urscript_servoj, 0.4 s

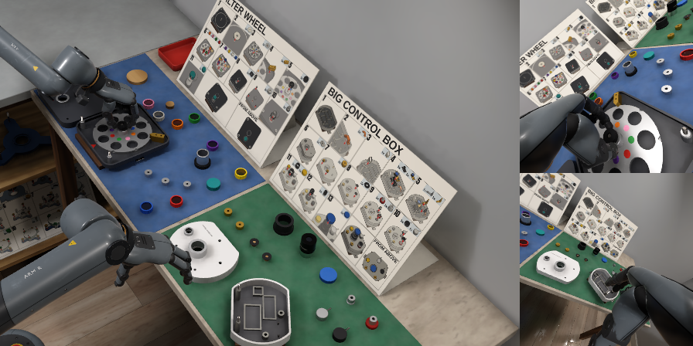R joints 73 121 -59 120 -77 60 -156, 464 -317 1073, 0 0 -100, 100 0 0, 96, tips 17 -13 122, 29 106 123, 6 107 125, -18 107 121. L joints 99 100 -114 133 54 -45 69, 535 280 920, -1 0 -100, -100 2 1, 11, tips 17 -27 123, 25 -65 125, 6 -45 66, -13 -42 59. Torso joints 575. Base. Camera 291 -1117 2180, 30 64 -71, 93 -35 8
servoj([1.2654, 2.1047, -1.0269, 2.0939, -1.3478, 1.0459, -2.7228]) # right
rq_move(0) # right
set_thumb([0.017, -0.013, 0.122]) # right
set_index([0.029, 0.106, 0.123]) # right
set_middle([0.006, 0.107, 0.125]) # right
set_ring([-0.018, 0.107, 0.121]) # right
servoj([1.7231, 1.7410, -1.9864, 2.3262, 0.9420, -0.7816, 1.2128]) # left
rq_move(225) # left
set_thumb([0.017, -0.027, 0.123]) # left
set_index([0.025, -0.065, 0.125]) # left
set_middle([0.006, -0.045, 0.066]) # left
set_ring([-0.013, -0.042, 0.059]) # left
set_torso([0.575])
set_base([0.000, 0.000, 0.0000])

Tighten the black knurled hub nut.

servoj([1.2688, 2.1027, -1.0225, 2.0887, -1.3444, 1.0541, -2.7252]) # right
servoj([1.8450, 1.7563, -2.0749, 2.2567, 1.2950, -0.5838, 0.5990]) # left
rq_move(255) # left
set_thumb([0.017, -0.031, 0.122]) # left
set_index([0.025, -0.061, 0.124]) # left
set_middle([0.006, -0.044, 0.066]) # left
set_torso([0.572])
set_base([0.000, 0.000, 0.0001])
